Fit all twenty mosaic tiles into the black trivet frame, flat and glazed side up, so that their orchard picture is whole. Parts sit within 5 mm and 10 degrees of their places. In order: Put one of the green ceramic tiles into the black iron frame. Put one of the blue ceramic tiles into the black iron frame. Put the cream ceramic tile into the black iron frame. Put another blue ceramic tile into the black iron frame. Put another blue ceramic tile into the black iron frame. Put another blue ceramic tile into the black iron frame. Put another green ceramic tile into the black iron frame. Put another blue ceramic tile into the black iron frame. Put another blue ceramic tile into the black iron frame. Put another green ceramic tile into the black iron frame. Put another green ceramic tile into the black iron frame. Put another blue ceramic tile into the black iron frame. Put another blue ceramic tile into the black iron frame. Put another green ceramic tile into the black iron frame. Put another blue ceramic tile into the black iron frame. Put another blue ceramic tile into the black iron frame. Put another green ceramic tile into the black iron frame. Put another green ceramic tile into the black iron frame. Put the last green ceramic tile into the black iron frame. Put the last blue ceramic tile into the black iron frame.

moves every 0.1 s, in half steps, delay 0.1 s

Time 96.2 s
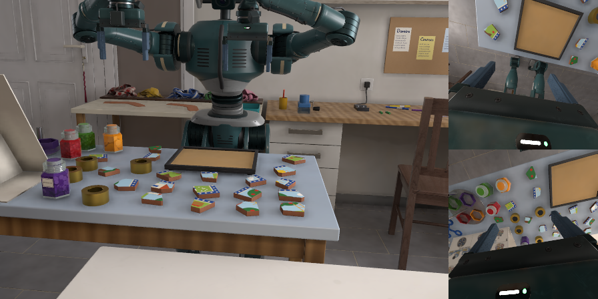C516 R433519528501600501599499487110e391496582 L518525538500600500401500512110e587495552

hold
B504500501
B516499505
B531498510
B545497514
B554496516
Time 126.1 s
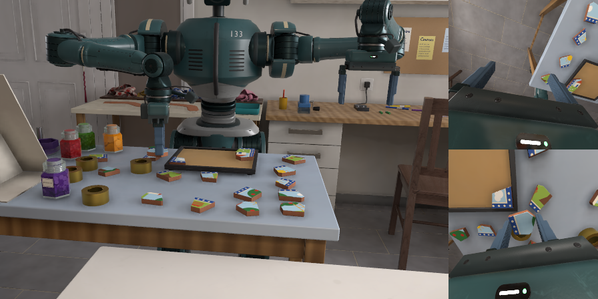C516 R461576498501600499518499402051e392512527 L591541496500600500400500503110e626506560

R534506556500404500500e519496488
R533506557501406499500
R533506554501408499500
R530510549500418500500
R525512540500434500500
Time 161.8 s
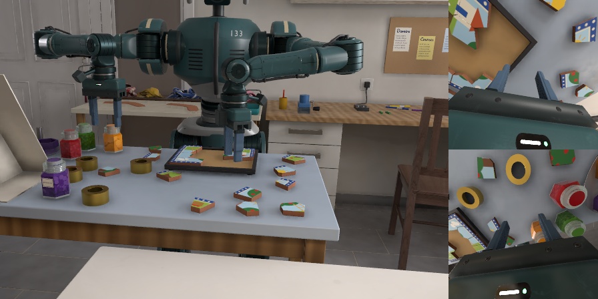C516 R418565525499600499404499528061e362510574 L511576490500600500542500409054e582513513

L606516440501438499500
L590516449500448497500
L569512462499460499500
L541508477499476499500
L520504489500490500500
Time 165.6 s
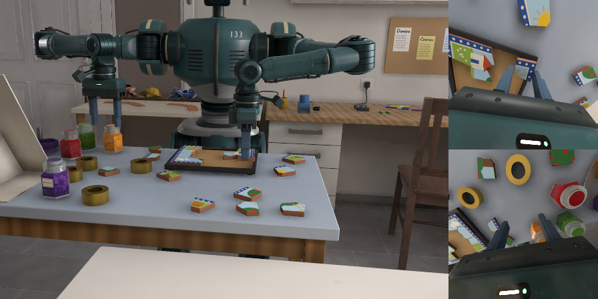C516 R418565525499600499404499528061e362511574 L516578501500600500494500400039e589513516

L496506504500506500500
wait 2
L500500500500500500500
hold
L500502500
L500504497
L500508497
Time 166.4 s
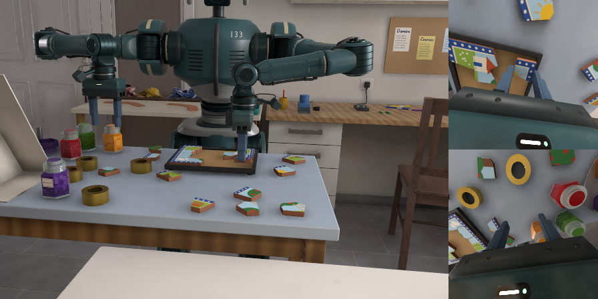C516 R418565525499600499404499528061e362511574 L514579502500600500488500401039e587514515

L501512499
L501514499
L501514499
L500512497
L500508497
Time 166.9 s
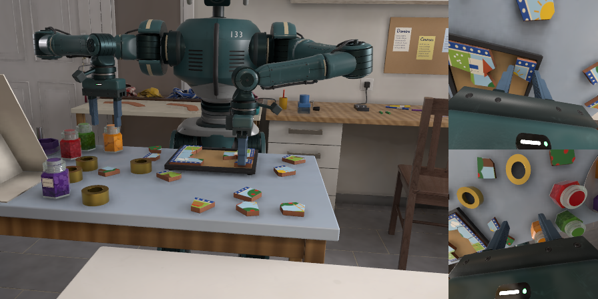C516 R418565525499600499404499528061e362511574 L515582501500600500488500401039e587516515

L500506497
hold
hold
hold
L500500500500500500520
hold
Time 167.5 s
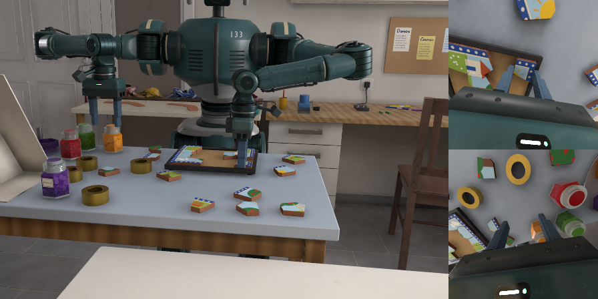C516 R418565525499600499404499528061e362511574 L515583501500600500488500401039e587516515

hold
hold
L500500500
hold
L501492501
L506478503500498500500
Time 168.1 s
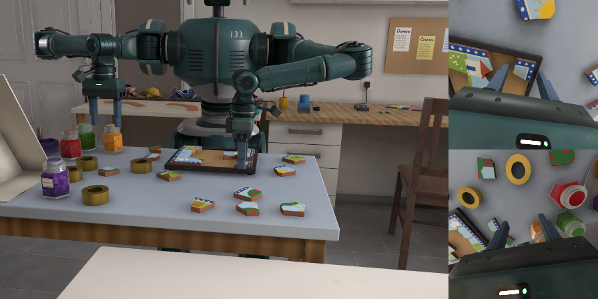C516 R418565525499600499404499528061e362511574 L515583501500600500488500401059e587516515

L525468515500486500500
L556464538500470500500
L582474557500458500500e585480554
R501500501 L596494565500452500500e593488571
L601510567500448500500
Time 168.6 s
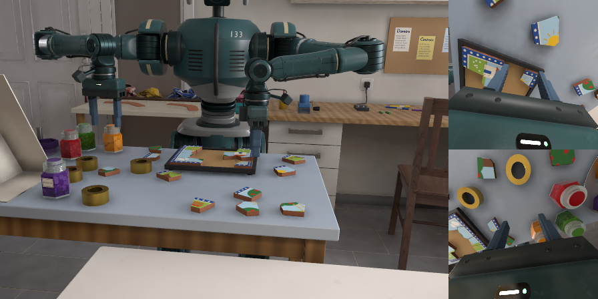C516 R418565525499600499404499528061e362511574 L526576508500600500508500400059e599512522

L601516567501448499500
L591516560501454499500
L574516551501462499500
L550512535500472500500
L528508520500486500500
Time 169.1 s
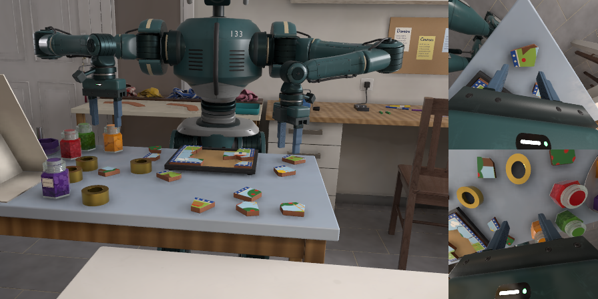C516 R419565525499600499404499528061e362511574 L550580525500600499549499413059e621514547

L511504509501494499500
hold
hold
L500500500500500500512
hold
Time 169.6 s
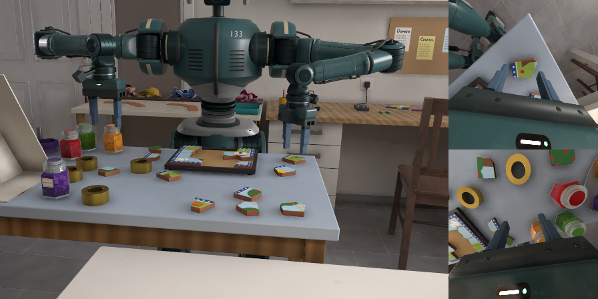C516 R419565525499600499404499528061e362511574 L554581527500600500556500417059e623514552

hold
hold
hold
L500506500
L499512501
L497520503
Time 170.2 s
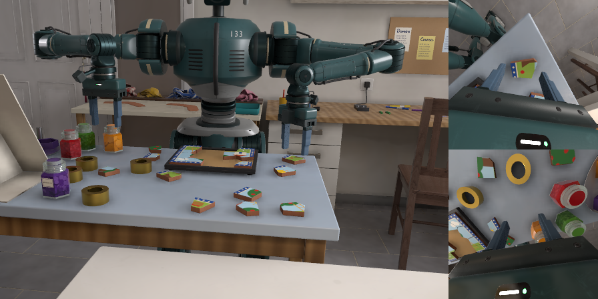C516 R419565525499600499404499528061e362511574 L554581527500600500556500417071e623514552

L500524503
L501520501
L500514500
hold
L500502500
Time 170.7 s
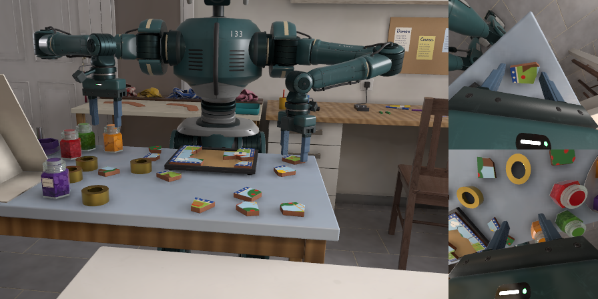C516 R419565525499600499404499528061e362511574 L553586528500600500556500417071e623516551

hold
L500500500500498500500
L500500500
hold
L500500500500500500481
hold
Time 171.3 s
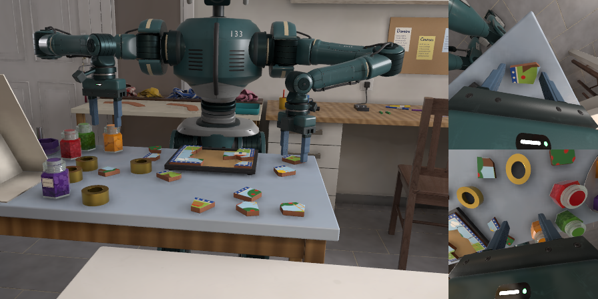C516 R419565525499600499404499528061e362511574 L553586528500600500556500417071e623516551

hold
hold
hold
hold
L500498500500502500495
L497484500
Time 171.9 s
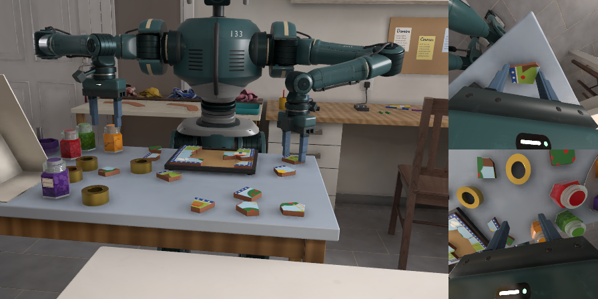C516 R419565525499600499404499528061e362511574 L553586528500600500556500417056e623516551

L487468501500504500500
L455450505500520500500e477482453
L418440510500538500500e448472408
L388456516500550500500
L372482520500558500500
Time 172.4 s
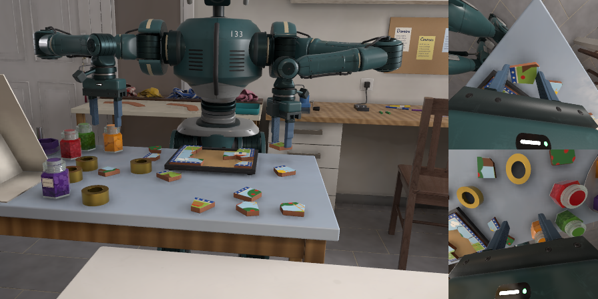C516 R419565525499600499404499528061e362511574 L541575529500600499539499408056e617513541

L365500521501562501500
L365508521501562501500
L368512522501560501500e346508423
L375514520500558503500
L394514514500550503500
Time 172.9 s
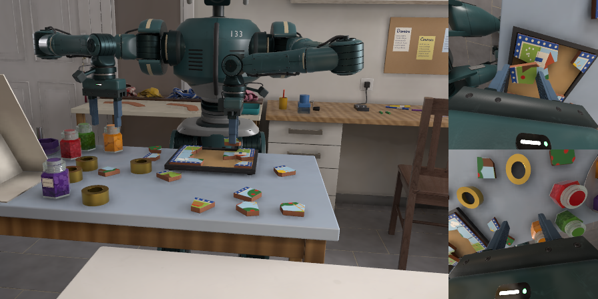C516 R419565525499600499404499528061e362511574 L506576535501600500483500401056e580513512

L416514508499538501500
L450510503499524501500
L477506500
L493502498501504501500
hold
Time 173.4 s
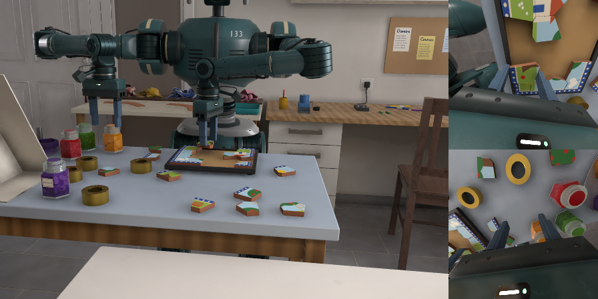C516 R419565525499600499404499528061e362511574 L491578537500600499459499409056e559515507

hold
L501502499500498500500
L504506499
L503512497
L501516499
L499516501
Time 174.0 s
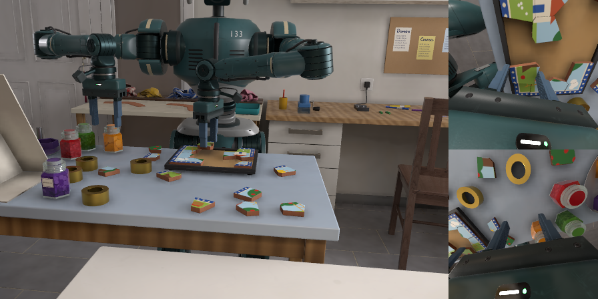C516 R419565525499600499404499528061e362511574 L491580537500600500459500409056e559516507

L497514503
L497510503
L499508501
hold
hold
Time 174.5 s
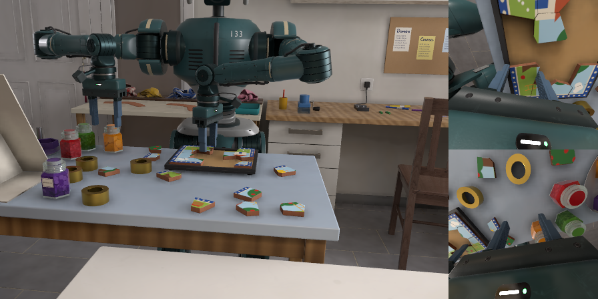C516 R419565525499600499404499528061e362511574 L491583537500600500459500409056e558518508

hold
L500500500500500500514
L500500500500500500506
hold
hold
L500494500
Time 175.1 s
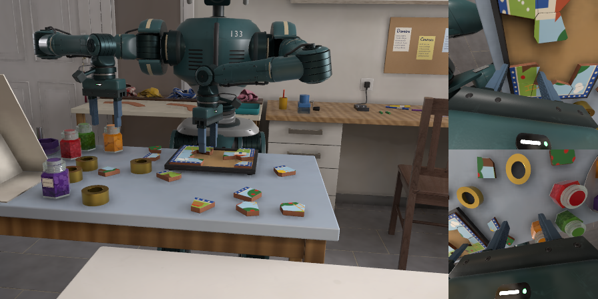C516 R419565525499600499404499528061e362511574 L491583537500600500459500409062e558518508

L500486500
L500474500
L499462499
L499464499
L501478499
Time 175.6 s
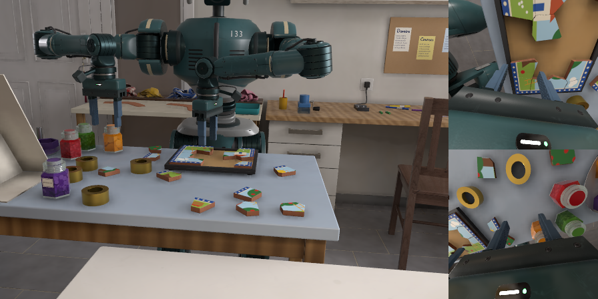C516 R419565525499600499404499528061e362511574 L490577537500600500459500409062e559515507

L501490499
hold
hold
hold
B499501495
B499505482
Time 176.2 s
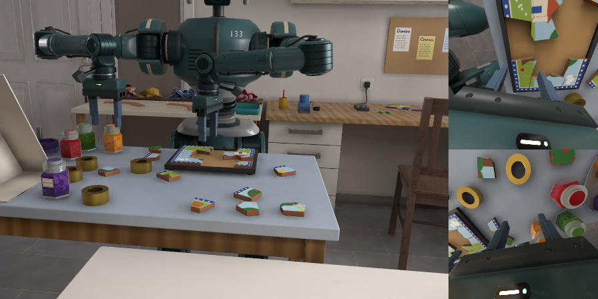C516 R418565525499600499404499528061e362511574 L491575537500600500459500409062e559514507

B499509464
L501500501 B499513448
B499515440
B499515440
B499513447
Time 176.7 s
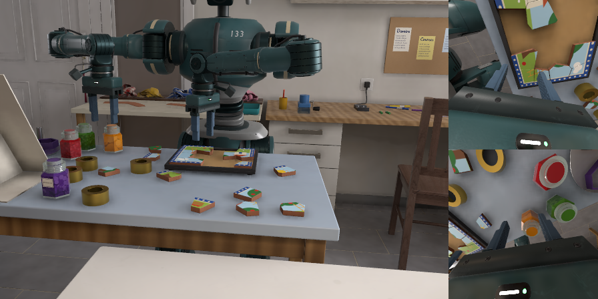C516 R413565539499600499410499544061e365511593 L486575539500600500444500417062e550514500

B499510460
B500505479
hold
hold
hold
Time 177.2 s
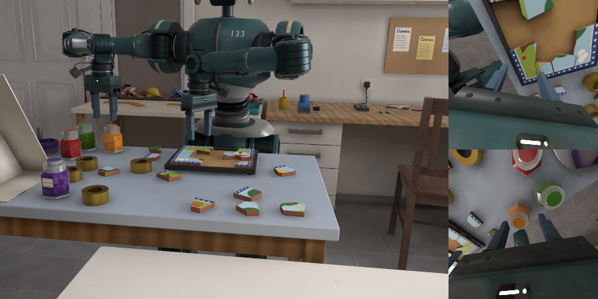C516 R411565547499600500415499552061e370511610 L484575540500600500437500423062e542514494

hold
hold
R485498495 L490500501500490500505
R463494491 L477500502500476500500
R431490480 L456502509500456500497
R409486471 L438506513500436500500
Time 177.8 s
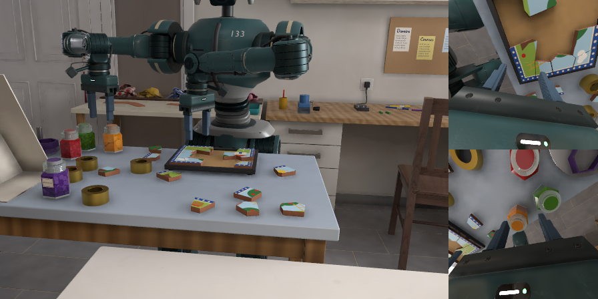C516 R407564546499600500415499552061e370511611 L482575540500600500443500418067e540514494

R406488471 L428512514500422500500
R420490477 L422514514500418500500
R448496486 L423512516500418500500
R472502494 L423512516499420501500
R489502497 L433512514499432501500
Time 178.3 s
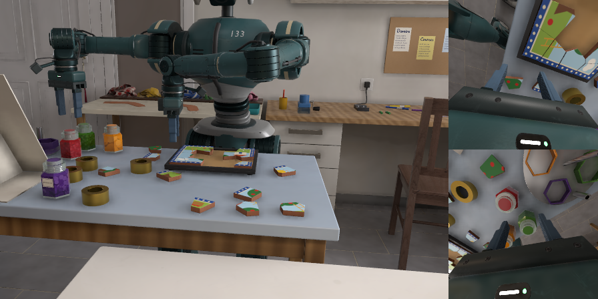C516 R387561540500600500415500552061e370511613 L462578545501600500509500400063e523518500

L450514512499450501500
L470510507499470501500
L484506501501486501500
L494504500501494501500
hold
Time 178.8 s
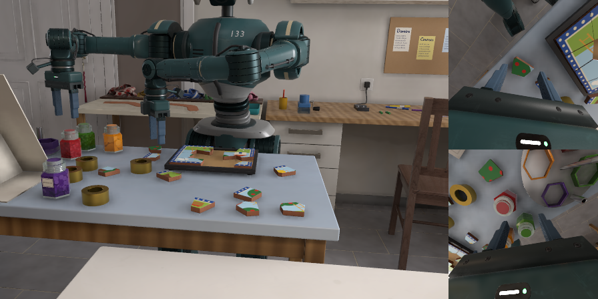C516 R385562540499600500415499552061e370511613 L451580547501600500548500412063e513521506

hold
hold
L500506500
L500512497
L500520497
L500524500
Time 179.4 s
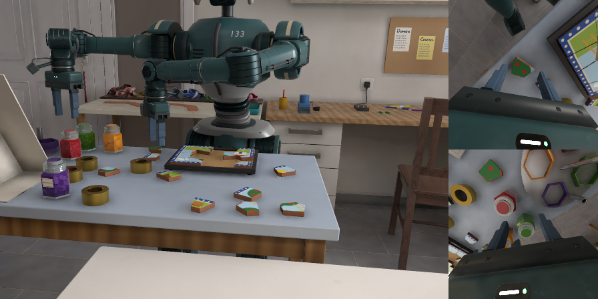C516 R385562540499600500415499552061e370511613 L450582547500600500549500413063e513521506

L500520500
L500512500
L500506500
hold
hold
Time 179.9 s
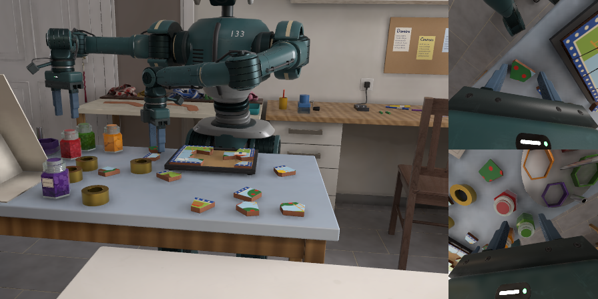C516 R385562540499600500415499552061e370511613 L450586547500600500549500413063e513524506

L499500501500500500482
hold
L500500500
hold
hold
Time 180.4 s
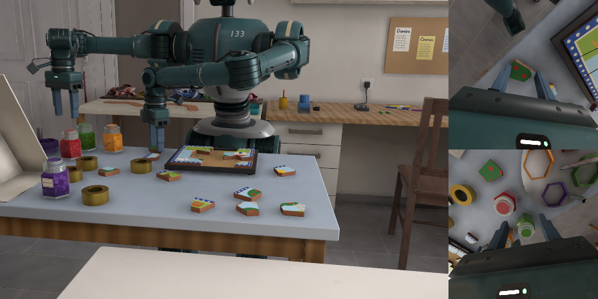C516 R385562540499600500415499552061e370511613 L450586547500600500549500413049e513524507

hold
L500498500500500500495
L503484497500502500500
L507468493500508500500
L519452479500532500500
L532446467500558500500
L545458454500578500500
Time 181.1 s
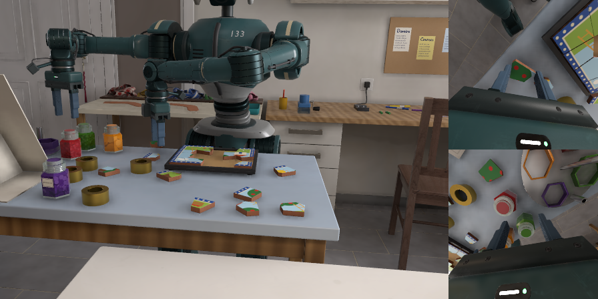C516 R385562540499600500415499552061e370511613 L452580545500600500539500408049e516520504

L555476447499592499500
L556492446499598499500
L556502446501600499500
L555510444501598499500
L555512442500600500500
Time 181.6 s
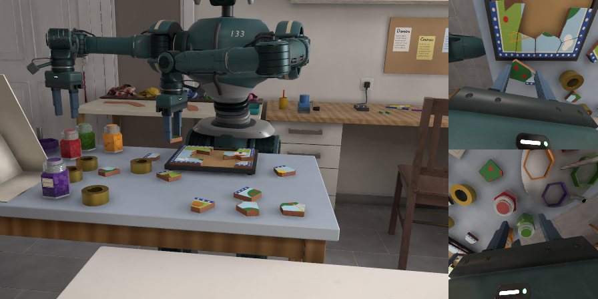C516 R385562540499600500415499552061e370511613 L466574531500600500458500409049e532515496

L555512444500598500500
L553510449500592500500
L546510458499578499500
L535510470499562499500
L522508482500538500500
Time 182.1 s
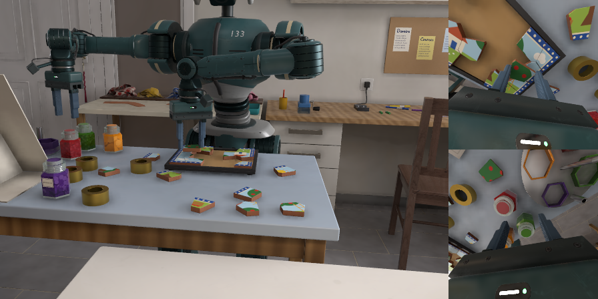C516 R385562540499600500415499552061e370511613 L480577517500600500404500472049e551514493

L511504492500518500500
L506502497
L501500499500502500500
hold
hold
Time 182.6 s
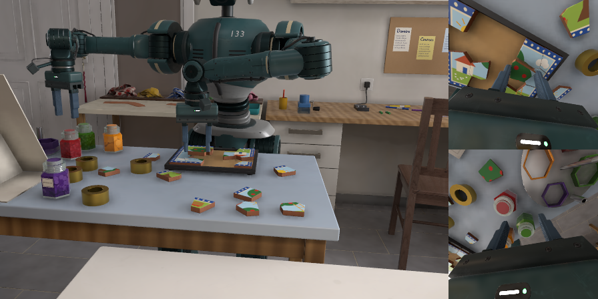C516 R385562540499600500415499552061e370511613 L484578514500600500400500490049e554515492

L501502501
L501506501500502500500
L501510501
L500514500
L500514500
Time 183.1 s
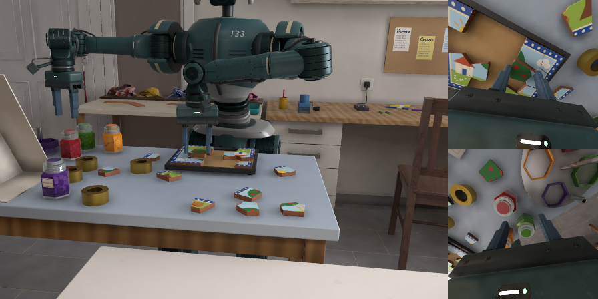C516 R385562540499600500415499552061e370511613 L484580514500600500400500491049e555515492

L497510500
L497506500
L499504499
hold
hold
